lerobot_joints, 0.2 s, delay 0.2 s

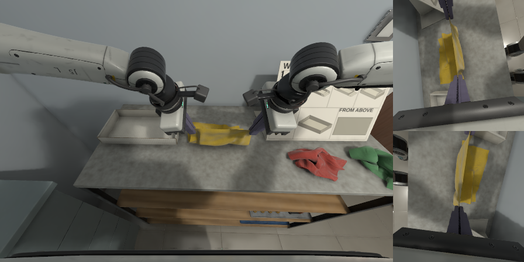R joints 123 47 -120 121 -91 69 -16, 457 -197 1004, 30 -1 -95, 95 -3 30, 2. L joints 113 28 -109 113 -91 57 -7, 460 17 1005, 30 -27 -92, -95 2 -31, 2. Torso joints 386. Base. Head 0 49. Camera 149 0 1352, 66 0 -75, 0 -100 0
{"right_j1.pos": 123.0, "right_j2.pos": 46.7, "right_j3.pos": -120.4, "right_j4.pos": 121.3, "right_j5.pos": -90.9, "right_j6.pos": 68.6, "right_j7.pos": -16.3, "right_grip.pos": 1, "left_j1.pos": 112.9, "left_j2.pos": 27.9, "left_j3.pos": -109.3, "left_j4.pos": 113.2, "left_j5.pos": -91.0, "left_j6.pos": 57.2, "left_j7.pos": -6.9, "left_grip.pos": 1, "t1.pos": 385.6, "forward.pos": 0.0, "left.pos": 0.0, "turn_left.pos": 0.0, "pan.pos": 0.0, "tilt.pos": 48.6}

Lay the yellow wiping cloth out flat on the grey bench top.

{"right_j1.pos": 121.5, "right_j2.pos": 47.8, "right_j3.pos": -123.0, "right_j4.pos": 127.2, "right_j5.pos": -95.0, "right_j6.pos": 67.0, "right_j7.pos": -10.9, "right_grip.pos": 2, "left_j1.pos": 111.0, "left_j2.pos": 28.0, "left_j3.pos": -111.5, "left_j4.pos": 119.0, "left_j5.pos": -96.8, "left_j6.pos": 55.6, "left_j7.pos": 0.4, "left_grip.pos": 0, "t1.pos": 388.0, "forward.pos": -0.1, "left.pos": 0.0, "turn_left.pos": 0.0, "pan.pos": 0.2, "tilt.pos": 48.5}
